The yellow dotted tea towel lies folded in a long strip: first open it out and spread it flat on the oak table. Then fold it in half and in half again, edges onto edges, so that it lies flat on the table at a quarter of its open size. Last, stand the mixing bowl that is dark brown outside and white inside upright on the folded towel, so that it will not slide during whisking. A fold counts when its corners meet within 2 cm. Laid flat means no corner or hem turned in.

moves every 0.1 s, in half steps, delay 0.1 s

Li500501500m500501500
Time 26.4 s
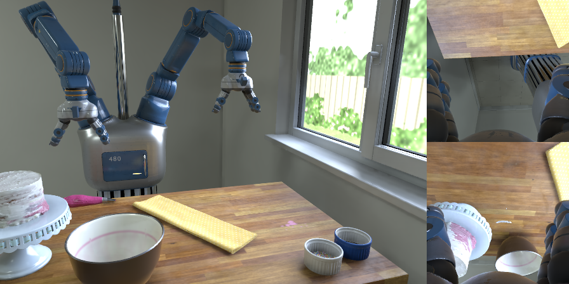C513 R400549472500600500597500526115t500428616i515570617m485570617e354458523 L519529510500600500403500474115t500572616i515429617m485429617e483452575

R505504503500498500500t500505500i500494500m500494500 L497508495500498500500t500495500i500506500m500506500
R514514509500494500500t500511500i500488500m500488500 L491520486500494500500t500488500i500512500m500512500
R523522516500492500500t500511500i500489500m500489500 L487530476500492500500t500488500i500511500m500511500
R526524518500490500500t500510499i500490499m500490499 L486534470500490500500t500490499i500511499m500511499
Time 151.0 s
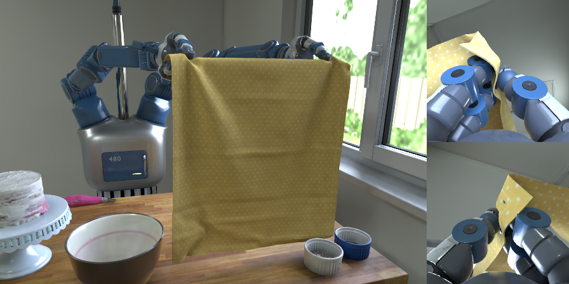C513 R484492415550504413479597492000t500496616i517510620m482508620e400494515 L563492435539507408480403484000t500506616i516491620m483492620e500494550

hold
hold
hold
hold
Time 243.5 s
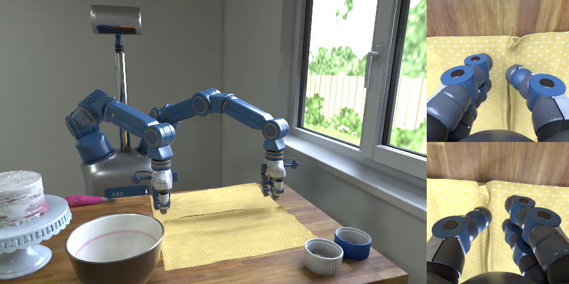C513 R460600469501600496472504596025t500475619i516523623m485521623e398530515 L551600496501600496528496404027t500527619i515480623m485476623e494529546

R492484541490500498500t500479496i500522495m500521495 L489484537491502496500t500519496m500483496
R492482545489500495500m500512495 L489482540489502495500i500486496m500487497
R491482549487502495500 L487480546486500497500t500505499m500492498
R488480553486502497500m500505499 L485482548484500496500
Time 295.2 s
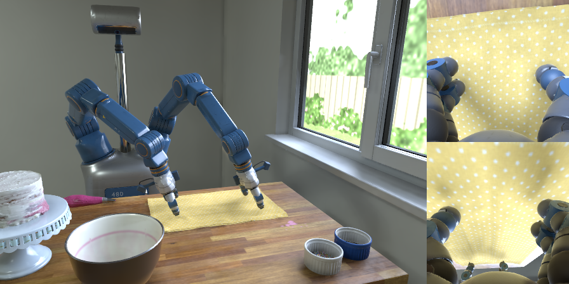C513 R465607487529595514475494597081t500448616i515551618m485551618e389521514 L535607500534593516525507404082t500553616i515449617m485449617e476514541

R500512500 L500514500e490510489
R500506500500502500500 L501506496500502500500e489510487
R500504500502504500500t500499500 L503506488500504500500e492510490
R501504502502508500500 L505506479500508500500e493516486
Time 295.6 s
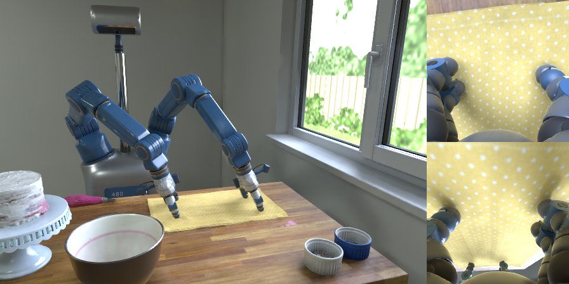C513 R465609488529595513475495597081t500447616i515551618m485551618e389522513 L536609500535593515525506403081t500553616i515449617m485449617e474516540

R501504504502512500500 L506504473502514500500e493520484
R504504509501518502500 L508504467502518500500
R507504514501520502500 L511504463502520500500
R510504521502522500500 L512504466502520500500
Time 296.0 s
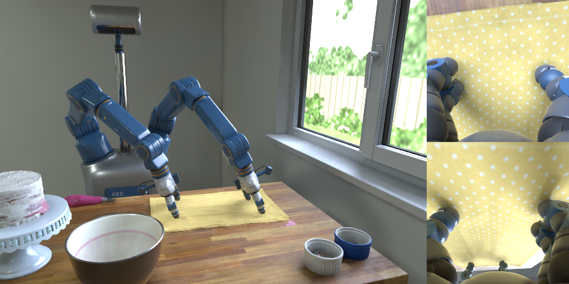C513 R466609488530595510484494598083t500446616i515551618m485551618e390520515 L537609494536593511516506401081t500552616i515449617m485448617e473518537

R513504524502522500500 L511504470502520500500t500502499
R513504524502518500500t500502501 L510506476502520500500
R511504521502514500500 L508506481500516500500t500503499
R507504514502510500500t500503501 L505504489500510500500t500503500
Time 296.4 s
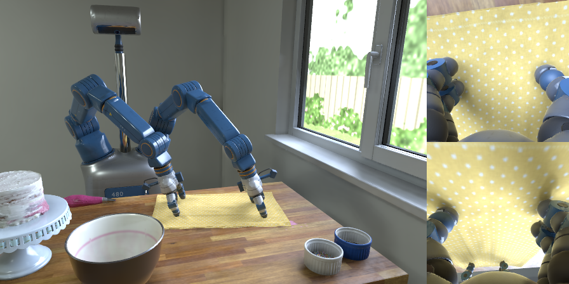C513 R468609493531595506498495600083t500445616i515551618m485551618e393517518 L540609488537593506502506400081t500552616i515449617m485448617e476522537

R503504507t500502501 Lt500503500
Rt500505500i500497500m500498500
Rt500508500i500494500m500495500
Rt500513500i500491500m500491500 L500504498
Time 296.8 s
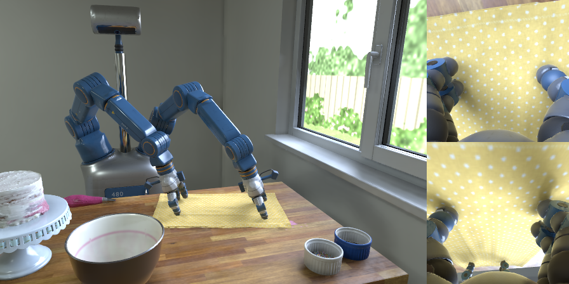C513 R469609494532595504503495600083t500445616i515551618m485551618e394516520 L540609487538593504498506400083t500554615i515449617m485447617e476522537

R502504509504504501500t500511500 L503504495502504500500m500502500
R507502516504508501500t500508500 L504504491502510500500t500500501
R511504523502514500500i500495499m500496499 L506504485500514500500
R514504528502518500500t500504499m500496499 L505504481500518500500
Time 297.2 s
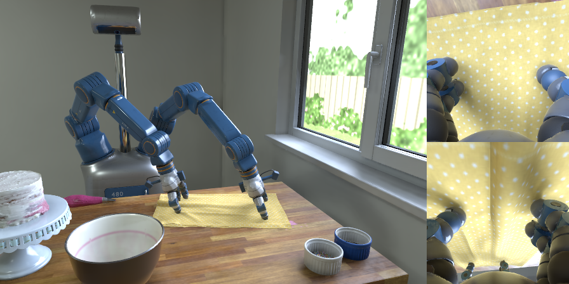C513 R470609495532595504506494600066t500454616i515543618m485544618e394515521 L541609486538593504494506400082t500553615i515449617m485448617e477523537

R517504533502520500500i500497500 L503504478502520500500m500500501
R517504533502522500500 L502504476502522500500
R516502530502524500500t500502500 L498504473502524500500t500502500
R514502528502524500500 L494504472502524500500
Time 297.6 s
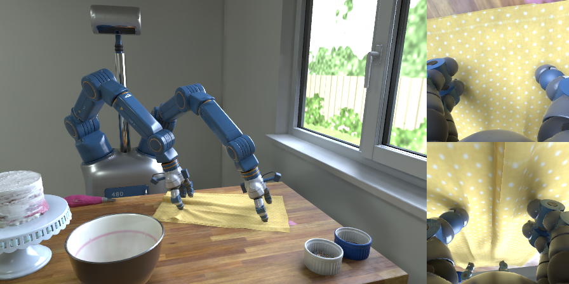C513 R473609501532595499520494598060t500457615i515539617m485540617e399512526 L542609482538593498480506402081t500552616i515449617m485448618e479524537

R513502522502522500500 L491506469500522500500m500500499
R510502517502520500500 L487506466500522500500
R507502512502518500500 L485504468502520500500
R504502507500516500500 L484504470502516500500
